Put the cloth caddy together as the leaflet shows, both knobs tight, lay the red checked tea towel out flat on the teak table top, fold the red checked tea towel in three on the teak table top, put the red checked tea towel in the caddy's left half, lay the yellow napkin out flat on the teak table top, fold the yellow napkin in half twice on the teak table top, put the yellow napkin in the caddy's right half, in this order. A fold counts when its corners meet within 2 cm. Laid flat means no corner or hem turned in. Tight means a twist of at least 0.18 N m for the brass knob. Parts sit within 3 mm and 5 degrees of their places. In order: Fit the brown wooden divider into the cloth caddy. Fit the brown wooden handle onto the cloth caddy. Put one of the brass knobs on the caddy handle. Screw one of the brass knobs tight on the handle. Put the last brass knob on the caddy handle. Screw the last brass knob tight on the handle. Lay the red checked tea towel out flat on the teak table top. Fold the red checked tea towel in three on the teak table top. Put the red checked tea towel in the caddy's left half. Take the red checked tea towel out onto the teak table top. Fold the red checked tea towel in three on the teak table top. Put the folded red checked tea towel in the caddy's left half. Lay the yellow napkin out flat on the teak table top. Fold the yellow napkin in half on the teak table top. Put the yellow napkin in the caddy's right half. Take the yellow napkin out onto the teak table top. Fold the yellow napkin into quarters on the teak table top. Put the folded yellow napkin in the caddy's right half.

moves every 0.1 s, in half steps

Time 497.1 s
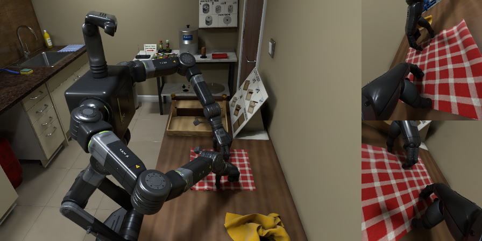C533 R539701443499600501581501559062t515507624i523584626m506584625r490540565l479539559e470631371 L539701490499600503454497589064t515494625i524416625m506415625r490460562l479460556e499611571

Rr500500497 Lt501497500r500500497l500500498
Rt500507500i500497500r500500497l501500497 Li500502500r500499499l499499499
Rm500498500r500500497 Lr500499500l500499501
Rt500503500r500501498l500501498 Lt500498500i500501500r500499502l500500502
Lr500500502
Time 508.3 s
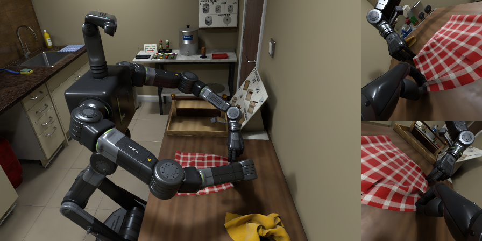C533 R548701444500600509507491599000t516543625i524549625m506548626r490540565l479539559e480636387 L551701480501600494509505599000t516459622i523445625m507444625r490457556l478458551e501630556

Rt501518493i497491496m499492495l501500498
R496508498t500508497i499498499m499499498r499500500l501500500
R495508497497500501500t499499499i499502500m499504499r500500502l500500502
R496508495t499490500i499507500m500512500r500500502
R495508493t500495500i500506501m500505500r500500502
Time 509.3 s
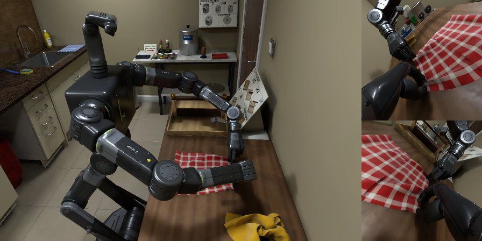C533 R547701442500600507507493599015t515533623i523564625m506562625r490540566l479539559e480636386 L551701480501600494509506599000t516459622i523445625m507444625r490457556l478458551e501630556

R497504489i500504500m500505500
R495506488t501481501i501505500m500507500
R495506488t501484501m500504500
R495506488t501484500i501504500m500505500
R497508489497500501500t500485500i500505500m500506500
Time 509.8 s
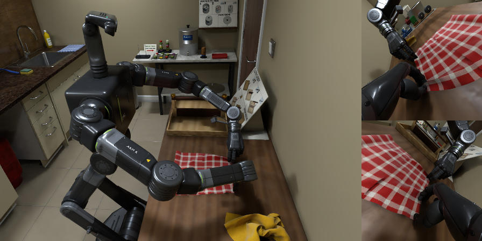C533 R547701440500600506507494600039t516517623i524571625m506571625r490540566l479539559e479635385 L551701480501600494509506599000t516459622i523445625m507444625r490457556l478458551e501630556

R497508489
R497506489t500488500i500505500m500505500
R495506488t500491501
R495504488t500500501i500499500m500498500
Rt500511501i499495500m500494499r500500498l500500498
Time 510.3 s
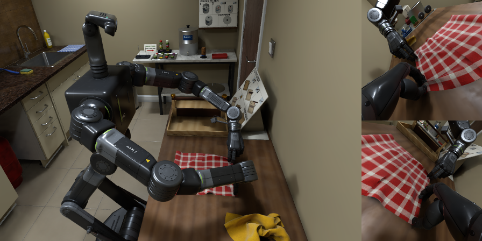C533 R547701439499600505507495600051t515510624i524575625m506575625r490540566l479539559e479635384 L551701480501600494509506599000t516459622i523445625m507444625r490457556l478458551e501630556

Rt501518499i499492499m500491498r500500497l500500497
Rt501518498i499493499m500493498
Rt500502500i501506500m500507501r500500502l500500502
Rt499494501i501508501r500500502l500500502 Lt500488496
Rt499490502r500500502
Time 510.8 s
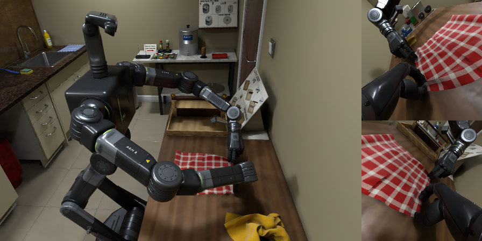C533 R547701438499600505507495600039t515522623i524576625m506576625r490540565l479539559e479635384 L551701480501600494509505599000t516459623i523444625m507444625r490457556l478458551e501630556

Rt499490501l500500501
Rt499491501 Li499507498
Rt499492501 Lm499507497
Rt500493501
hold
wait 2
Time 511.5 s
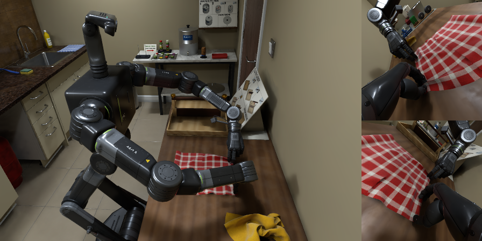C533 R547701439500600505507495600047t515515625i524577625m506577625r490540566l478539560e479635384 L551701480501600494509506599000t516459623i524445625m506444625r490457556l478458551e501630556

R495506497499492497500
R493506496499484493500
R493506496501484494500
R495508497t500497500
R496508498496498500500 Lt501487495
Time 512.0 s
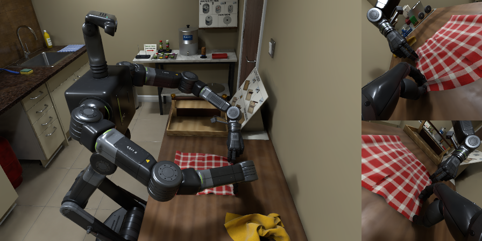C533 R546701439503600505499495600048t515515625i524577625m506577625r490540566l478539560e479635384 L551701480501600494509506599000t516459623i524445625m506444625r490457556l478458551e501630556

R496510498491500500500t499498500
R496508498491500500500
hold
Rt500498500
Rt500499500 L496506500500500500500
R496506498
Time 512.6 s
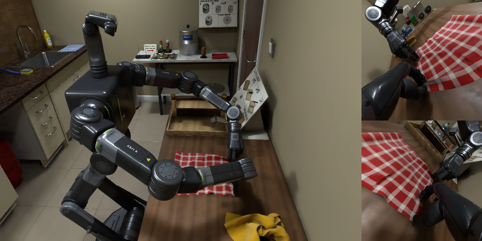C533 R546701439503600500499500600048t515515625i524577625m506577625r490540566l478539560e480634384 L551701480501600494509506599000t516459623i524445625m506444625r490457556l478458551e501630556

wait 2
Rt500500499
Rt500501500
hold
Rt500504500i500498500m500498500
R497508501t500505500l501500499
Rt501512499i499494500m500494499r500501498l501500498
R498506504502500501500t502519497i499491499m500492498r500500497l501500497
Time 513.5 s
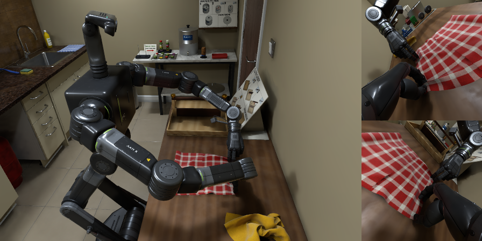C533 R546701439503600500499500600038t515521624i523574625m506573625r490540565l479539558e480634385 L551701480501600494508506599000t516459623i524445625m506444625r490457556l478458551e501630556

R497506505t502518497i499491499m500492498r500500497
Rt501513498i500491499m500493499r500500497l501500497
R496506503500500500500t500508498i500493499m500494499r500500497
R497506501t500504499i500494499r500500497l500500498
R496506503500500500500t500503500i500496500m500496500r500500497l500500498
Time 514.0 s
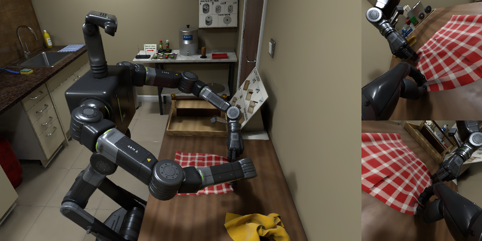C533 R546702441502600502499498600010t516538621i523563623m506563623r490540560l479539555e480635385 L551701480501600494508506599000t516459623i524445625m506444625r490457556l478458551e501630556

R497506501500500500500t500500501l500500498
R496506503t500503500i500497500m500497500r500501497l500501498
R498508504500500500500i500497500m500497500
R498508504502500501500t500504499i500496500m500496500l500501499
Rr499501499l500501499
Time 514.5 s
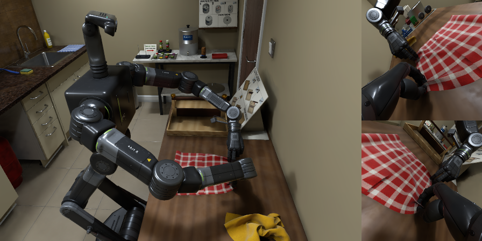C533 R546702442502600503499497600005t516539622i523559624m506558623r491541557l479540552e480635386 L551701480501600494508506599000t516459623i524445625m506444625r490457556l478458551e501630556

R496506503t501507498i499496499m500496499
R497508505500500500500r499501499l500501499
Rt501508498i500496499m500497499r500502499l500501499
R497506505
R497506505501500498500m500497500
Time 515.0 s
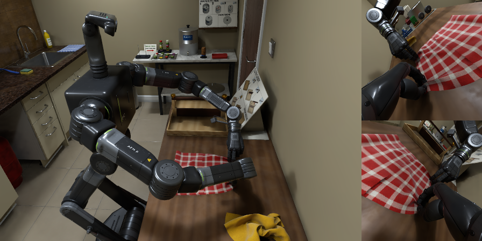C533 R546702443502600504499496600001t515541621i523557623m506557623r490543556l478542551e480635386 L551701480501600494508506599000t516459623i524445625m506444625r490457556l478458551e501630556

R497506505t501508497i499495499m499496499
R495506504502500501500
R495506504m500496498
R497506505t502508497
R498506504500498500500
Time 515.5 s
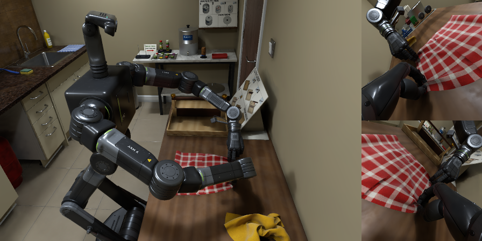C533 R546702444502600505499495600000t515541621i523556623m506556623r490543556l478542551e480636387 L551701480501600494508506599000t516459623i524445625m506444625r490457556l478458551e501630556

hold
hold
R496508500i499496499
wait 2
R497504501500502500500t502509497 L496502500
R497498501498504499500 L494498499
R495490502499506497500m499496499 L492488498502500496500
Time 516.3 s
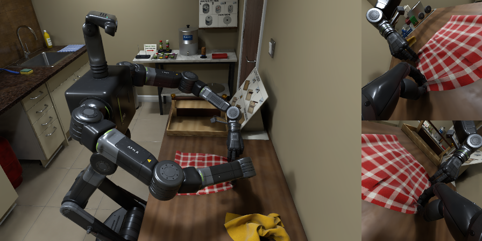C533 R546702444503600505500495600000t515542621i523556624m507556623r490543556l478542551e480636386 L551701480501600494508506599000t516459623i524445625m506444625r490457556l478458551e501630556

R492480503498506495500i500495499 L490480497502500492500m500508497
R488474501500504491500 L488474501502500488500i498508497
R484472501499502488500t501509497m500496498 L483474502498500486500
R480476499500502487500 L481474506498500483500
R479476501500500487500i499494498m500495498 L479478505497500485500
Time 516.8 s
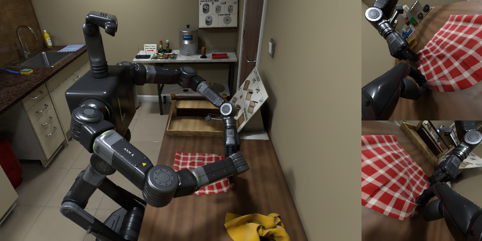C533 R543696444512599504503495600000t516542622i524556624m506555624r490543556l478542551e476634379 L548695480512599495509504599000t516459623i524444625m507445625r490457556l478458551e500626563

R482482500501500489500t501509497 L480482503499500488500
R488488501499500493500 L485488503499498493500
Rt501510497 L490494502
R497498501 L496498500498500499500
hold
